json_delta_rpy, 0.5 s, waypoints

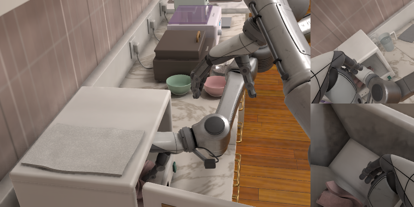R 738 329 119, 64 23 -73, 68 25 69, 70, tips 11 6 133, 25 92 135, 7 92 135, -11 92 131. L 514 254 323, 0 0 -100, -100 0 0, 104, tips 9 10 133, 25 -112 135, 6 -113 135, -11 -113 131. Camera 468 1031 740, 23 -84 -50, -97 -22 -7

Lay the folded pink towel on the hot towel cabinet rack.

{"right": {"position": {"x": -78.8, "y": -29.7, "z": 5.2}, "rotation": {"roll": -0.1, "pitch": 0.1, "yaw": 0.0}, "grip": 0.65, "thumb": {"thumb_x": 0.7, "thumb_y": 3.0, "thumb_z": 1.2}, "index": {"index_x": 0.0, "index_y": 0.2, "index_z": -0.1}, "middle": {"middle_x": -0.1, "middle_y": -0.3, "middle_z": -0.5}, "ring": {"ring_x": 0.0, "ring_y": 0.2, "ring_z": -0.1}}, "left": {"position": {"x": -0.2, "y": -0.7, "z": 0.2}, "rotation": {"roll": 0.1, "pitch": -0.1, "yaw": 0.0}}}
